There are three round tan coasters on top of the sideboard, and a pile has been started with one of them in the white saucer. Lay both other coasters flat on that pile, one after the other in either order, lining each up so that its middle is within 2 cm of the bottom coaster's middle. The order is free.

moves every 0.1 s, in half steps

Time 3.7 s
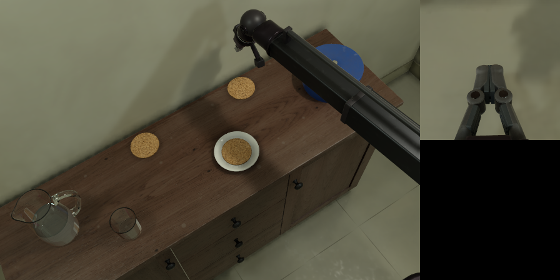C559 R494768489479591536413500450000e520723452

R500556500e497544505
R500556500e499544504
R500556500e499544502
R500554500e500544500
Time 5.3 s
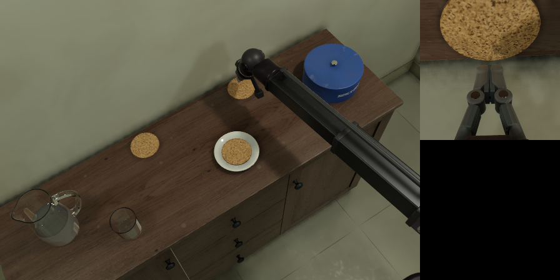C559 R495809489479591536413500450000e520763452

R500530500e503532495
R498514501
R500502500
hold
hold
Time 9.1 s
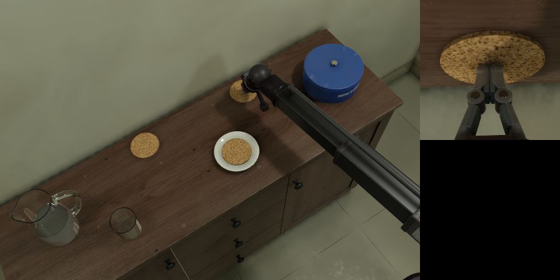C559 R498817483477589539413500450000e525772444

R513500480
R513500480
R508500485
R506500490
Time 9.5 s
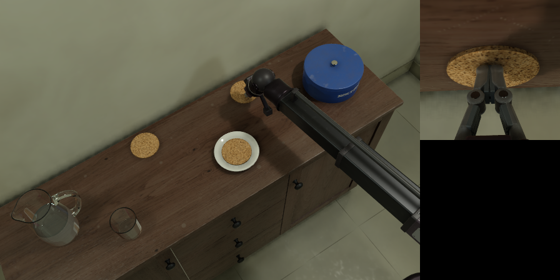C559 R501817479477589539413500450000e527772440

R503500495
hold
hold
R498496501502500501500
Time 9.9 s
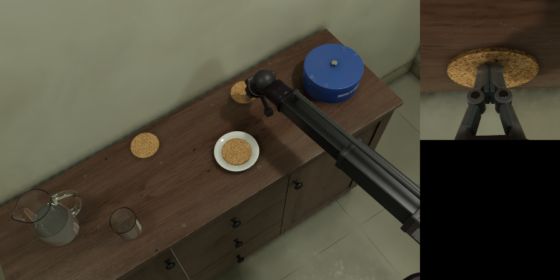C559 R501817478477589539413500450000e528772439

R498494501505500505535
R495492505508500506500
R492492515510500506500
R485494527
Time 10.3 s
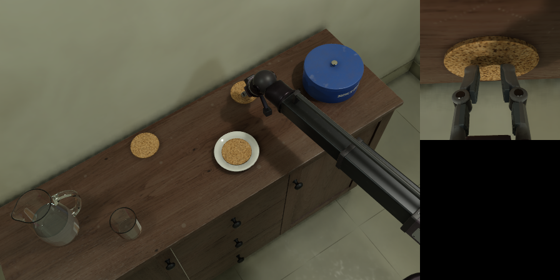C559 R500815480474586544413500450027e528772438

R479496537505500503500
R473498545
R470500548
R473500545500500500500
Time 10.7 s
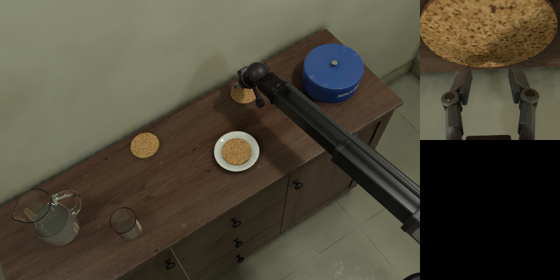C559 R494815490473585546413500450035e523772447

R477502538498500499500
R485504527495500497500
R488506518493500496500
R494506510492500494500
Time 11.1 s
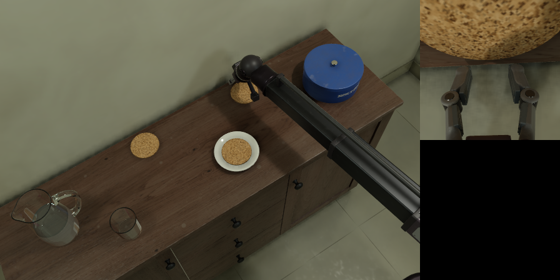C559 R490816495475587542413500450035e518772454

R497506505490500494500
R499506502491500496500
R500506500493500496500
R500504500
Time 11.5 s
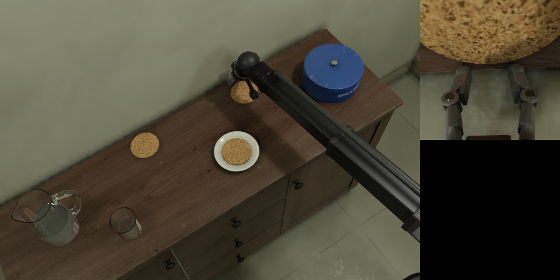C559 R490817496478590537413500450035e516772458

R500502500498500499500
hold
hold
R503500495
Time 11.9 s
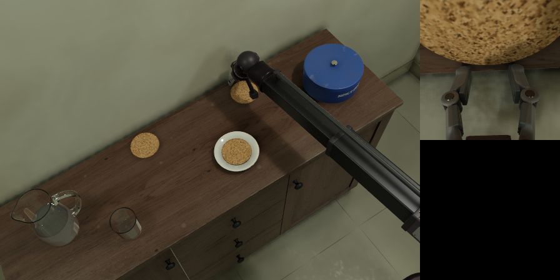C559 R490817496479591536413500450035e516772458

R507500490
R507500488
R504500491
R506500490
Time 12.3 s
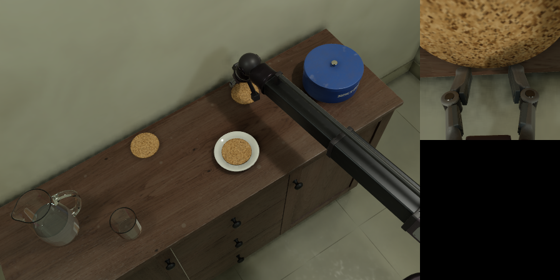C559 R492817493479591536413500450035e517772456

R508500485
R513500480
R516500475
R519500470
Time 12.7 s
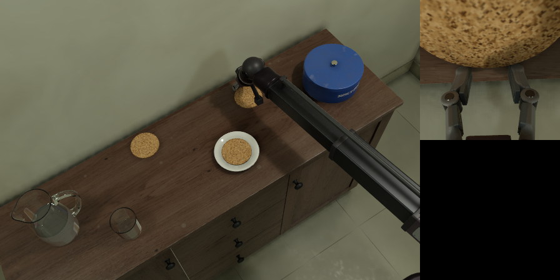C559 R494817489479591536413500450035e520772452

R521500465
R524500460
R527500455
R528500453
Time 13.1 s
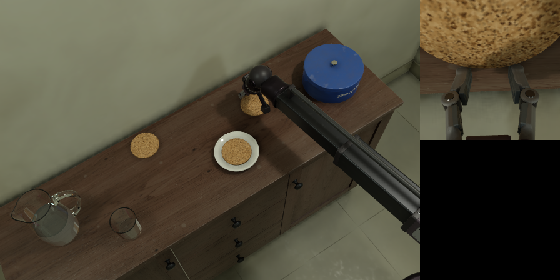C559 R500817479479591536413500450035e525772443

R526500453
R526500453
R526500453
R527500455
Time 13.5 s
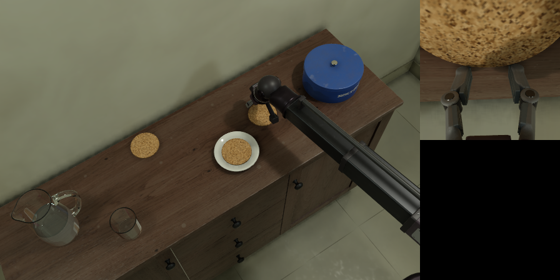C559 R506817469478591536413500450035e531772433

R527500455
R528500453
R528500453
R528500453
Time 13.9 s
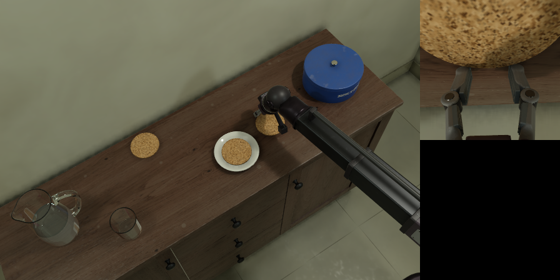C559 R512817459478591536413500450035e537772423

R526500453
R526500453
R528500453
R528500453
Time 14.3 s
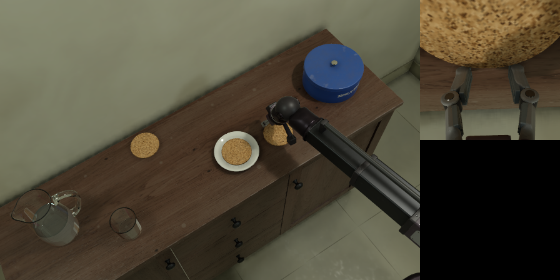C559 R517817449478591536413500450035e544772413

R528500453
R529500455
R529500455
R527500455
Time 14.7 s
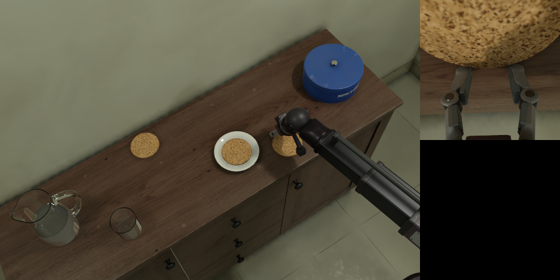C559 R524817439478591536413500450035e550772402

R525500456
R524500458
R523500462
R518500468
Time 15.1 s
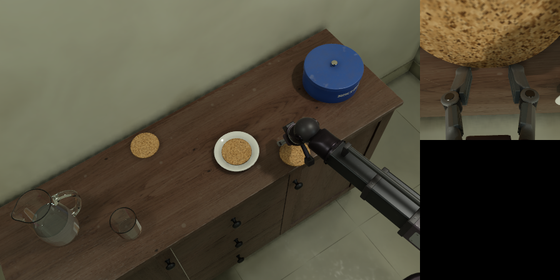C559 R529817429479591536413500450035e555772393

R515500473
R512500478
R510500483
R507500490
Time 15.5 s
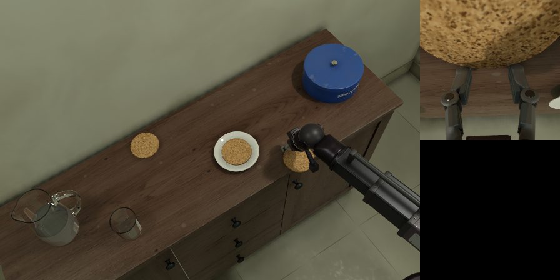C559 R532817425479591536413500450035e558772388

R505500495
hold
hold
R500500500
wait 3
R498498499502500501500
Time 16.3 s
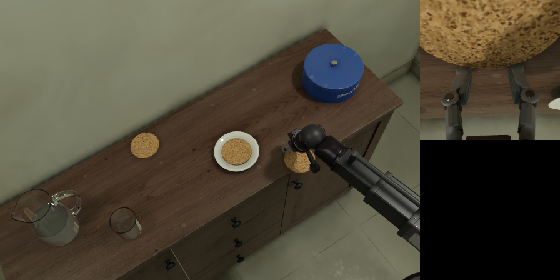C559 R532817424478591536413500450035e559772388

R495496497505500503500
R492492494509498504500
R490488493514496504500
R489484491520492505500
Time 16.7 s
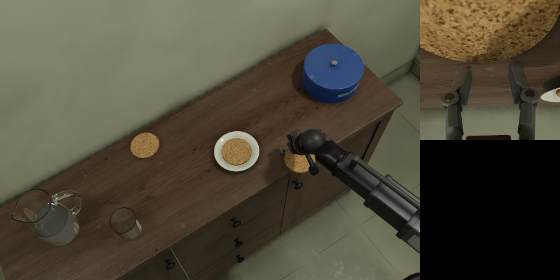C559 R530815423475587543415501448035e559772384

R489480489524488504500
R490478488525484499500
R493478490526482497500
R493478491529482492500
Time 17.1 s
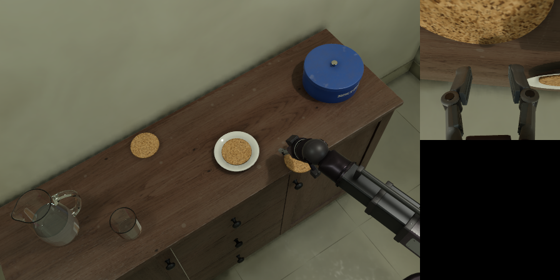C559 R528811421470577556422513439035e560772376

R495476491528482490500
R499476490528484490500
R503474489530488488500
R503474489529488486500
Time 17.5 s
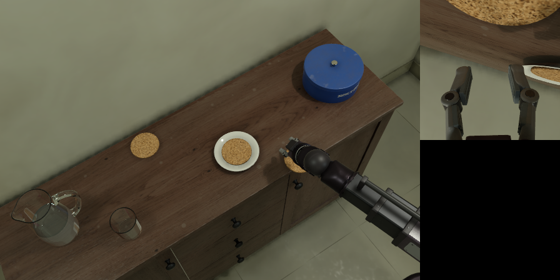C559 R528805419470566568431534436035e561772369

R503474489529490486500
R507472490529492484500
R509472489528492482500
R511474489528492480500
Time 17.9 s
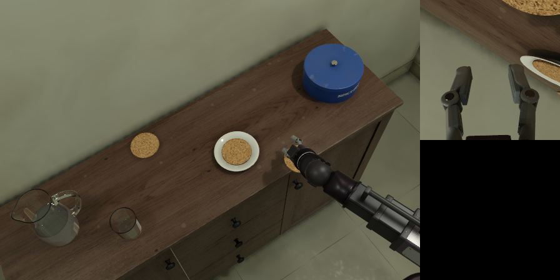C559 R530799416473554579442556441035e562772361

R511472489528494480500
R513472486527496478500
R512472484527496478500
R512472484525496476500
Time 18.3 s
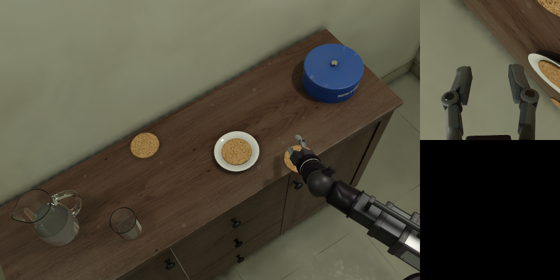C559 R533793413477542588455575452035e563772355

R514470484525498476500
R514470482525500476500
R514468477524500475500
R514468477524500475500
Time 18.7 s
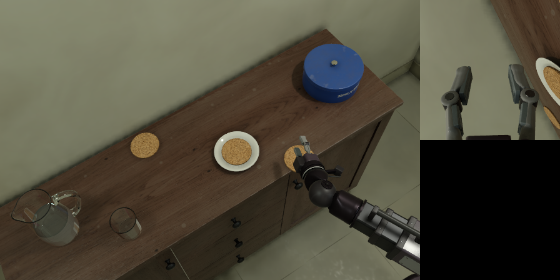C559 R536786409484529594471590467035e563772348

R514466475525502476500
R513464473525502476500
R513464471525502476500
R510464470525502476500
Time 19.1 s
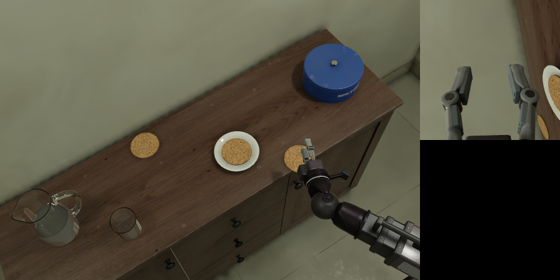C559 R539779402489514598488598485035e565772341

R508466471522502481500
R505472474519502486500
R502476479516502489500
R500482485510500493500
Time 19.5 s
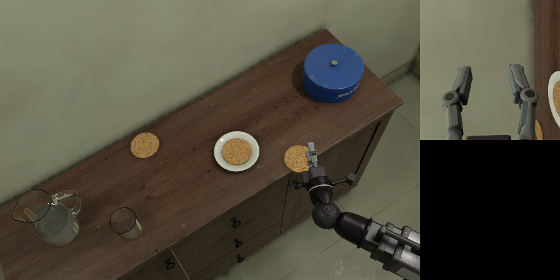C559 R540773397491502600498600498035e565772335

R499490490507500496500
R501494496
hold
R500500500
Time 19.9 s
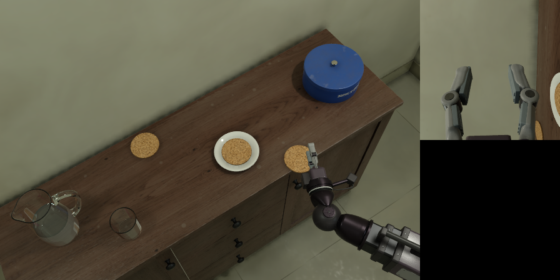C559 R540772396491500600499600500035e565772334

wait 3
R500502500
R500510500e500510500
R500522500e500524500
R500534500e500536500
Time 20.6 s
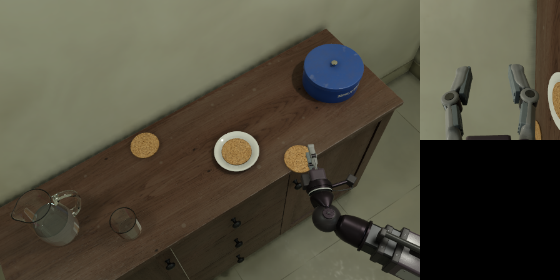C559 R540774396491500600499600500035e565775334

R500544500e500540500
R501552502e500544500
R501556502e501544502
R500554500e500544500
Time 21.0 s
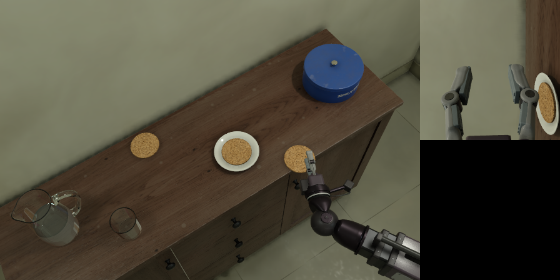C559 R540785396491502600499600498035e565784334

R500550500e500544500
R500550500e500544500
R498550501e500544500
R498548501e500544500
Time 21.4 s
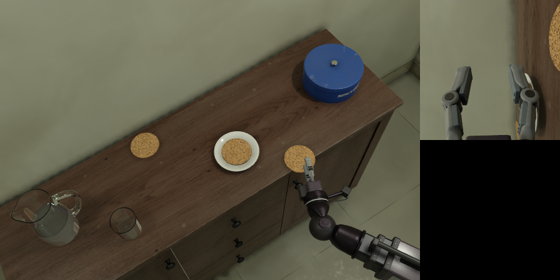C559 R540795396491502600499600498035e565794334

R500550500e500544500
R500550500e502544499
R500550500e502544499
R500548500e502544499
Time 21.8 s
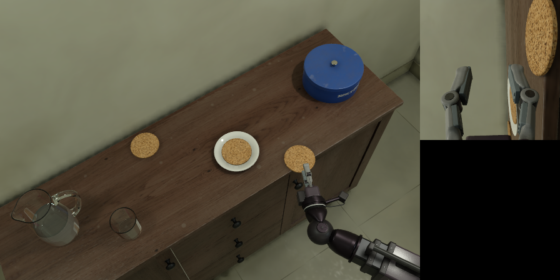C559 R540805396491502600499600498035e565804334

R500548500e502544499
R500550500e500544500
R500548500e500544500
R500542500e502544499
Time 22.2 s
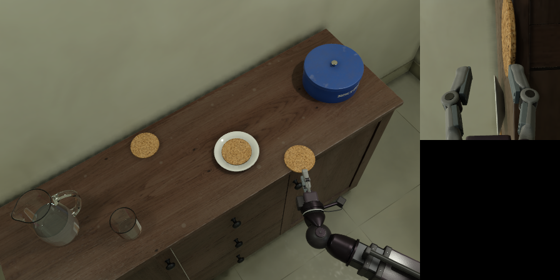C559 R540815396491502600499600498035e565814334

R500532500e500538500
R500520500
hold
hold
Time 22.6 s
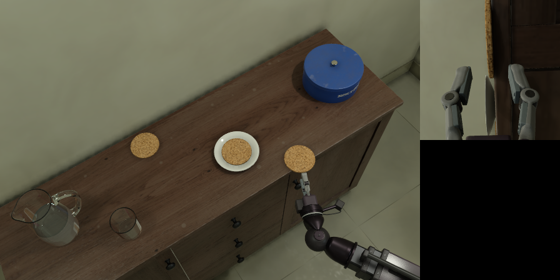C559 R540819396491500600499600500035e565820334

R499498504
R499500511
R499500517
R499500519500500500493
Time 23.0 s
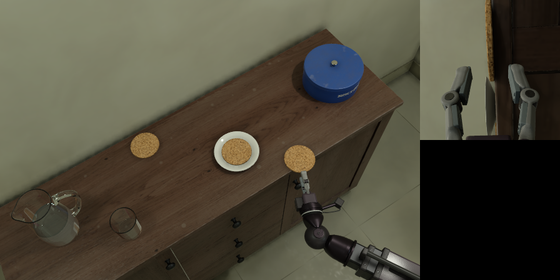C559 R539819398491500600499600500035e565819336

R498500521
R498500521500500500484
R499500517
R499500513
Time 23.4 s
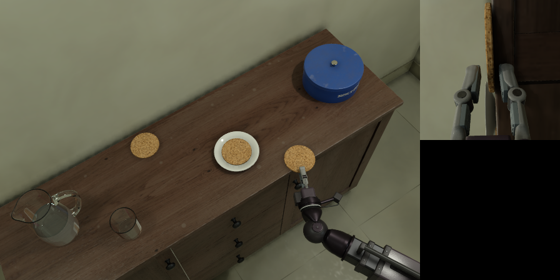C559 R539819402491500600499600500019e564819339

hold
hold
R500500500500500500482
R500500500
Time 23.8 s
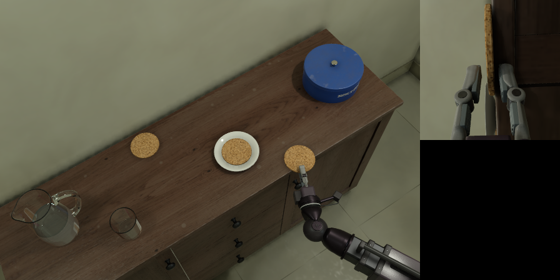C559 R539819403491500600499600500017e564819340

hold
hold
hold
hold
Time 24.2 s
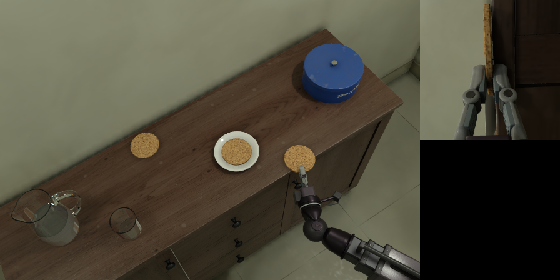C559 R539819403491500600499600500005e564819340

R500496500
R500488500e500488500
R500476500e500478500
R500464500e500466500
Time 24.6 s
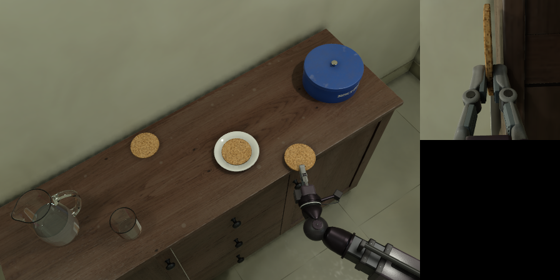C559 R539816403491500600499600500005e564817340

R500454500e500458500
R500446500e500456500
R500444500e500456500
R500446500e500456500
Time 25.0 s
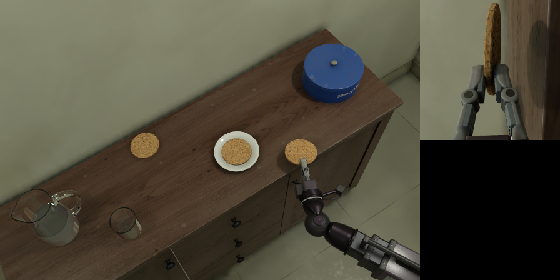C559 R539805403491498600499600502008e564807340

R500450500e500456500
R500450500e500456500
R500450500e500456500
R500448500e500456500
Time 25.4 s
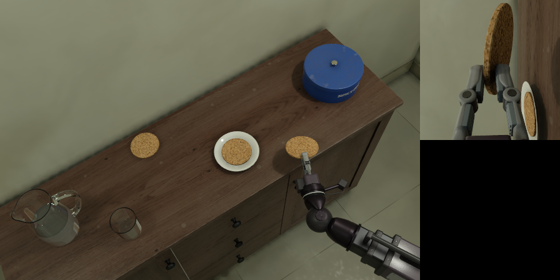C559 R539795403491498600499600502011e564797340

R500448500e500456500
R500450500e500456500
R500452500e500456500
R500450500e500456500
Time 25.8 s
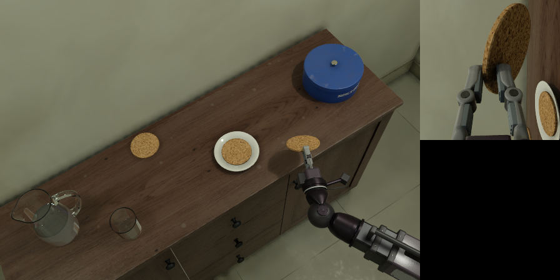C559 R539785403491498600499600502012e564787340

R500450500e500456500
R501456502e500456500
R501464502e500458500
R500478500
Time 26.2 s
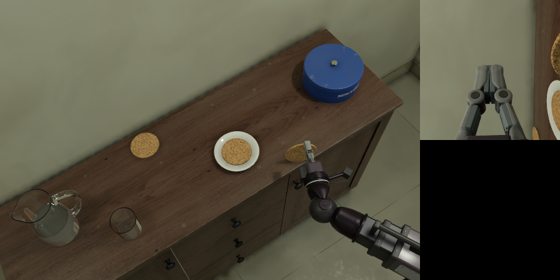C559 R539776403491500600499600500000e564777340

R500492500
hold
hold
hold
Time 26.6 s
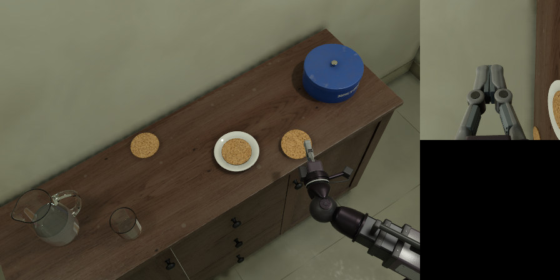C559 R539776403491500600499600500000e564776340

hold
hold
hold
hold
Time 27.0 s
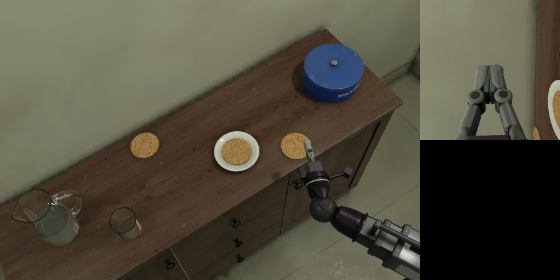C559 R539776403491500600499600500000e564776340

hold
R500500500500500500535
R499502502498500501500
R498504507497500503500
R498508515494500508500
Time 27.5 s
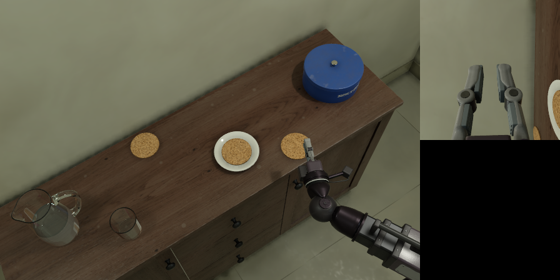C559 R539777404491501600498600499020e564776341

R497512519491500513500
R494518524488500516500
R494522529485500519500
R495524533482502524500
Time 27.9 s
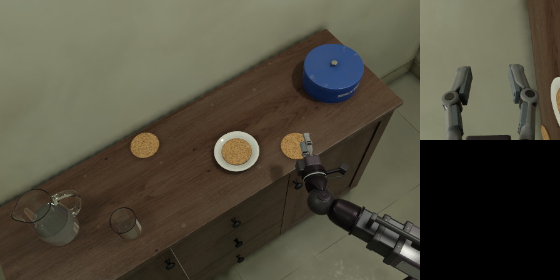C559 R538780409490508599486599490035e563776346

R495524533483504528500
R495524533483504530500
R496524530481504530500
R497524528483504530500
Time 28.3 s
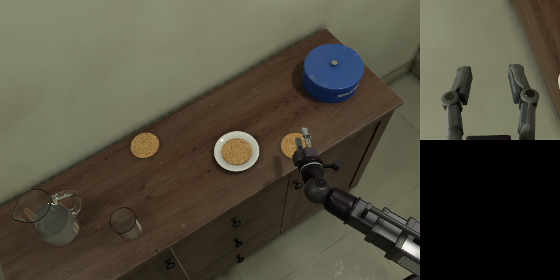C559 R537786416490519598465591479035e561776353

R497522526483506528500
R496522524483506528500
R496520524483508530500
R498520521483508530500
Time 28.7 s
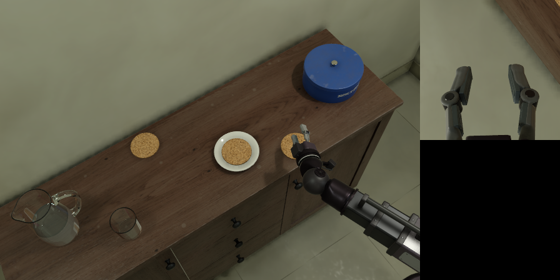C559 R536791422490528595445578471035e560776359

R498520521483508528500
R498520521483510528500
R498520521483510528500
R500520521483510528500
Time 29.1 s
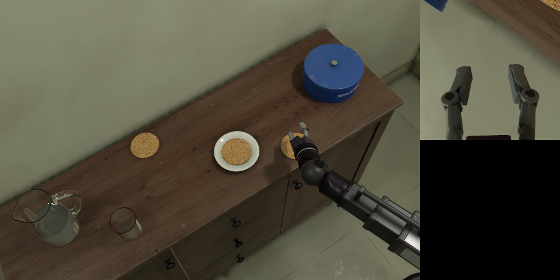C559 R536795427489538592427560467035e559776364

R499520519483512528500
R499520519482512526500
R499520519482514526500
R499520517482514526500
